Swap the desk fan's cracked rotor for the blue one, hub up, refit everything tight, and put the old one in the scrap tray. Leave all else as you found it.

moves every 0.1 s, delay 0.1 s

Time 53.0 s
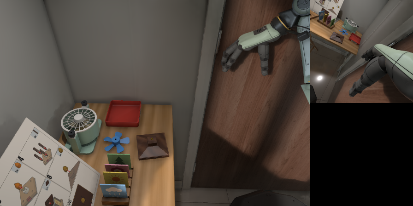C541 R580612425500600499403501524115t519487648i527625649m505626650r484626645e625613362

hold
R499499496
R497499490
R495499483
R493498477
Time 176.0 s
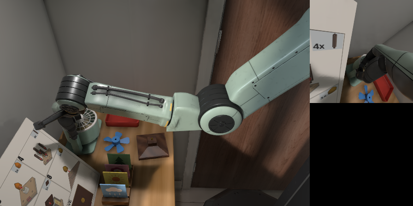C541 R429640375500600499437501578007t520538649i521575650m509554576r487551567e536593350

R500500501499481501500
R500500500500480500500
R500500500500480500500
R500500500499481500500
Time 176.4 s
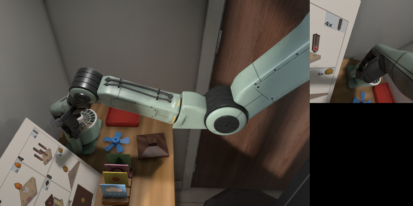C541 R429640375500600499417501555007t520538649i521575650m509554576r487551567e540596353

R501500501499483500500
R500500501500483500500
R500500500500483500500
R500500500499484500500
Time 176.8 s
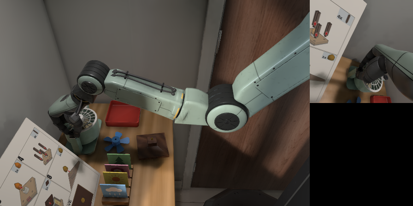C541 R429640375501600500405501530007t520538649i521575650m509554576r487551567e542597356

R500500501499484500500t499509498i501493498
R500500501500484500500t499507498i501495498
R500500500500483500500t499508498i501494498
R501500500499482500500t499509497i501492498
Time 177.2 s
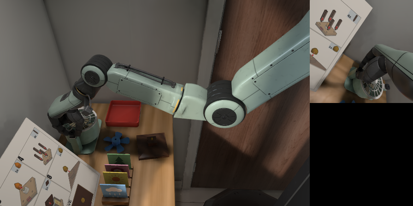C541 R429640375501600500400501505008t520538649i521575650m509554576r487551567e541596360

R500500500499481500500
R500500501500481500500
R500499501500481500500t500509498
R500499500500481499500
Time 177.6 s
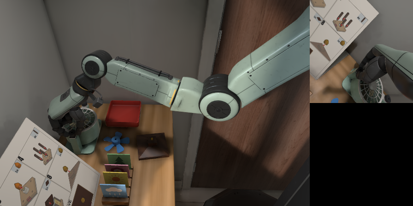C541 R430640375501600500403501476007t520538648i521575650m509554575r487551567e539594364

R500500500499482499500
R500500500499484499500
R500500501500485500500
R500499500500485500500t500508498i501493498
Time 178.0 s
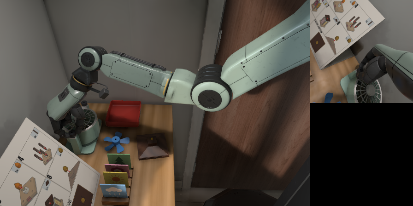C541 R430640376501600500413501451007t520538648i521575650m509554575r487551567e534589368

R500499500500485500500t500507498i501494498
R500500500500485500500i501493498
R500499500500486499500t500504499i501496499m500500501
R500499500500492499500i500497499m500499502r500500502
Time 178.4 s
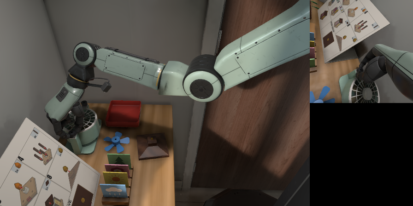C541 R430640376501600501427501432007t520538648i521575650m509554575r487551567e529584371

Rt499504499m500499503r500499503
Rm500499503
Rt499504499m500500503r500499502
hold
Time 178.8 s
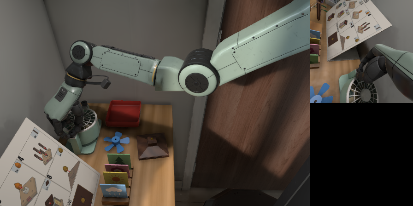C541 R430640376501600501432502427008t520538649i521576650m509553578r487551570e526581372

hold
R500499500
R501498500
hold
R500498500t500505499i501495499
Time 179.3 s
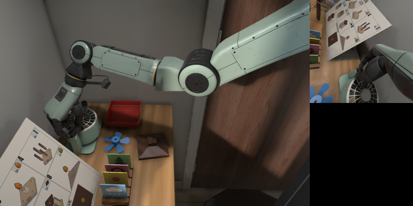C541 R430640376502600501432502427008t519538649i521576649m509553580r487550571e527581372

Rt500506499i501494499m500500499r500500499
R500497500t500507498m500500498r500501498
Rt501508498i501492498m500500497
R500500500t501509497i501491497r500501498
Rm500501498
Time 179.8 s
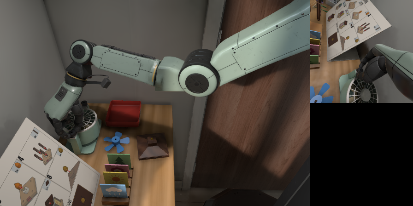C541 R430640376502600501432502427007t519538649i521575650m509553578r487551569e527581372

Rt500510498i501491498
Rt500510498r500500499
hold
hold
Rt500508498i501492498
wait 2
Rt501507498i501494498
Rt500504499i500497499m499499501r500500501
Rm499499502r500499502
R500500500m500499503r500499503
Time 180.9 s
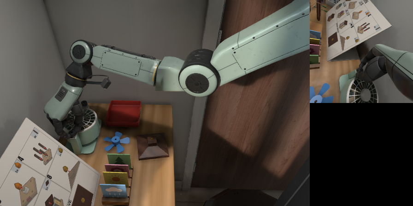C541 R430640376502600501432502427007t520538649i521576650m508554577r487551568e527581372

Rm500500503
R500501500
hold
hold
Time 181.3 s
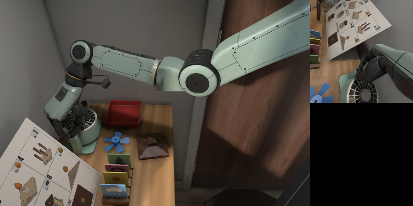C541 R430640376501600501432502427007t519538649i521576650m508553580r487550571e527581372

Rt500503499r500500501
Rt500501500i500499500
Rt500499500i500501500r500500499
Rr500500499
Rt500499500i500501500
Rt500499500i500501500
Rt500498500i499503500
hold
Rt500497500i499501500m500500502r500499503
Ri500499500r500499506
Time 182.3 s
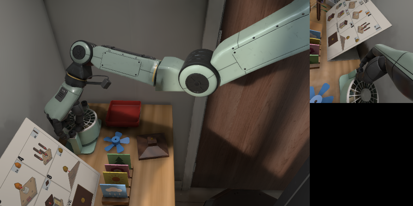C541 R430640376502600501432502427012t519535649i520580650m508553580r487550570e527581372

Ri500499500m500500503r500499506
Rr500499505
Rm500500503r500499504
hold
